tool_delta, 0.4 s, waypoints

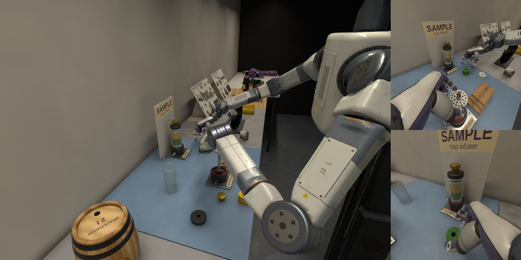R 21 526 1018, -8 80 -60, -99 0 13, 41, tips 15 8 125, 15 85 125, 6 44 74, -10 40 66, -22 39 59. L 83 438 750, 42 80 44, 73 0 -69, 28, tips 16 -17 125, 15 -75 125, 6 -45 62, -10 -43 56, -22 -42 51. Base. Camera 608, -1 42 91, 100 4 0

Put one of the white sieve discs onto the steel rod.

Rt500500500i500500500m500500500r500500500l500500500 L497499504500500500485t500490499i501509499m500500500r500500500l500500500 B500500500
